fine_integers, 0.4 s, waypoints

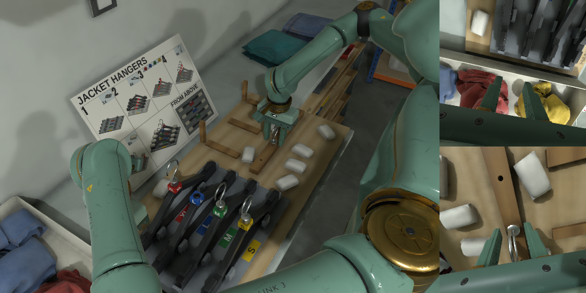R 446 -201 51, -1 0 -100, 100 0 -1, 37. L 506 348 179, 0 0 -100, -100 -1 0, 34. Base. Camera 132 580 807, 40 -60 -69, -84 -54 -1
44609,-20069,5113,-22232,-22179,93,3747,50617,34787,17890,-22273,22123,-22,3448,0,0,0

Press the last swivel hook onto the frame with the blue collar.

44602,-20122,4334,-22238,-22196,49,3747,50604,34802,17896,-22274,22122,-24,3448,16,13,0
